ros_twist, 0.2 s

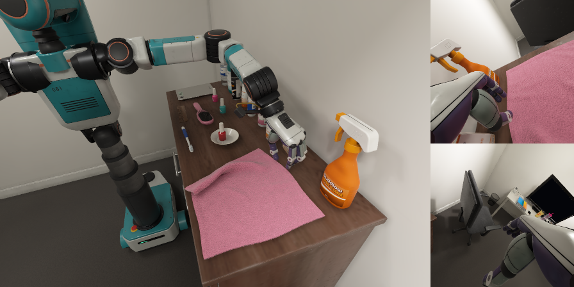R 585 18 334, 0 0 -100, 100 0 0, 93, tips 15 -10 122, 21 103 119, 4 105 123, -13 105 119, -28 102 98. L 495 589 65, 0 0 -100, -92 -39 0, 30, tips 15 -25 122, 21 -70 123, 4 -69 123, -12 -68 120, -28 -72 108. Camera 864 332 459, -79 15 -60, 26 96 -11

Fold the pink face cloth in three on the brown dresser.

right_twist: {linear: {x: 0.000, y: 0.000, z: 0.000}, angular: {x: 0.00, y: 0.00, z: 0.00}}
right_gripper: {position: 0.093}
right_thumb: {thumb_x: 0.000, thumb_y: 0.000, thumb_z: 0.000}
right_index: {index_x: 0.000, index_y: 0.000, index_z: 0.000}
right_middle: {middle_x: 0.000, middle_y: 0.000, middle_z: 0.000}
right_ring: {ring_x: 0.000, ring_y: 0.000, ring_z: 0.000}
right_little: {little_x: 0.000, little_y: 0.000, little_z: 0.000}
left_twist: {linear: {x: -0.096, y: -0.017, z: 0.017}, angular: {x: -0.03, y: 0.01, z: -0.66}}
left_gripper: {position: 0.033}
left_thumb: {thumb_x: 0.000, thumb_y: 0.000, thumb_z: 0.000}
left_index: {index_x: 0.000, index_y: 0.000, index_z: 0.000}
left_middle: {middle_x: 0.000, middle_y: 0.000, middle_z: 0.000}
left_ring: {ring_x: -0.002, ring_y: -0.009, ring_z: -0.001}
left_little: {little_x: 0.000, little_y: -0.005, little_z: -0.002}
